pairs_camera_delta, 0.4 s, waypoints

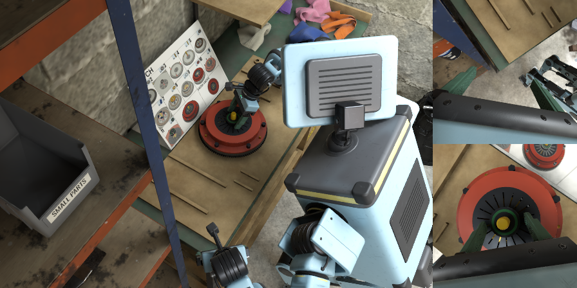R 67 -99 1459, -39 61 69, -27 -79 55, 75. L 11 305 1107, -9 12 99, 98 -16 11, 110. Base. Camera 1237, 0 -57 -82

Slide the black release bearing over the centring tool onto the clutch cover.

R: position x=+5 y=-16 z=-21 rotation rx=+0.0 ry=+0.0 rz=+0.0 grip=+3 | L: position x=+0 y=+0 z=+0
